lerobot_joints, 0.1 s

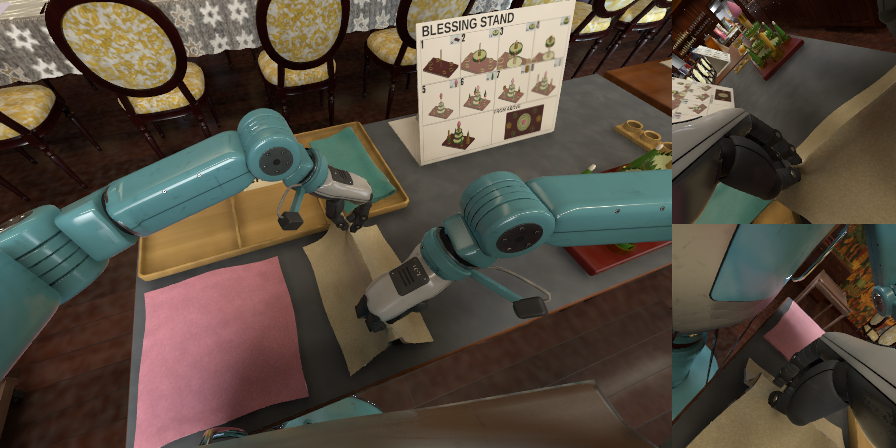R joints 78 57 -89 142 80 -53 -18, 272 -103 80, -1 0 -100, -16 99 0, 0, tips 17 42 122, 21 59 125, 3 56 125. L joints 72 15 -72 96 67 -65 -4, 451 -72 81, 0 0 -100, -20 98 0, 0, tips 18 -42 123, 27 -54 125, 5 -56 123. Torso joints 264. Base. Head -8 55. Camera 157 -10 507, 57 -8 -82, -14 -99 0
{"right_j1.pos": 78.1, "right_j2.pos": 56.8, "right_j3.pos": -89.5, "right_j4.pos": 141.6, "right_j5.pos": 80.3, "right_j6.pos": -53.1, "right_j7.pos": -18.0, "right_grip.pos": 0, "right_thumb_x.pos": 16.8, "right_thumb_y.pos": 42.5, "right_thumb_z.pos": 121.8, "right_index_x.pos": 21.3, "right_index_y.pos": 58.9, "right_index_z.pos": 124.7, "right_middle_x.pos": 3.1, "right_middle_y.pos": 55.6, "right_middle_z.pos": 125.4, "left_j1.pos": 71.9, "left_j2.pos": 14.8, "left_j3.pos": -72.3, "left_j4.pos": 96.1, "left_j5.pos": 67.1, "left_j6.pos": -65.0, "left_j7.pos": -4.4, "left_grip.pos": 0, "left_thumb_x.pos": 17.6, "left_thumb_y.pos": -41.7, "left_thumb_z.pos": 122.8, "left_index_x.pos": 26.5, "left_index_y.pos": -54.0, "left_index_z.pos": 125.5, "left_middle_x.pos": 4.6, "left_middle_y.pos": -56.1, "left_middle_z.pos": 123.2, "t1.pos": 263.6, "forward.pos": 0.0, "left.pos": 0.0, "turn_left.pos": 0.0, "pan.pos": -8.0, "tilt.pos": 55.0}

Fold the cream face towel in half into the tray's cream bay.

{"right_j1.pos": 82.1, "right_j2.pos": 54.6, "right_j3.pos": -86.0, "right_j4.pos": 140.4, "right_j5.pos": 87.4, "right_j6.pos": -55.7, "right_j7.pos": -17.0, "right_grip.pos": 0, "right_thumb_x.pos": 17.8, "right_thumb_y.pos": 60.5, "right_thumb_z.pos": 113.8, "right_index_x.pos": 20.3, "right_index_y.pos": 44.0, "right_index_z.pos": 118.6, "right_middle_x.pos": 4.1, "right_middle_y.pos": 46.9, "right_middle_z.pos": 121.4, "left_j1.pos": 74.7, "left_j2.pos": 15.6, "left_j3.pos": -69.9, "left_j4.pos": 96.3, "left_j5.pos": 70.6, "left_j6.pos": -67.7, "left_j7.pos": -5.2, "left_grip.pos": 0, "left_thumb_x.pos": 18.6, "left_thumb_y.pos": -62.7, "left_thumb_z.pos": 113.8, "left_index_x.pos": 19.8, "left_index_y.pos": -36.9, "left_index_z.pos": 117.5, "left_middle_x.pos": 4.9, "left_middle_y.pos": -53.5, "left_middle_z.pos": 122.4, "t1.pos": 263.6, "forward.pos": 0.0, "left.pos": 0.0, "turn_left.pos": 0.0, "pan.pos": -7.9, "tilt.pos": 55.0}
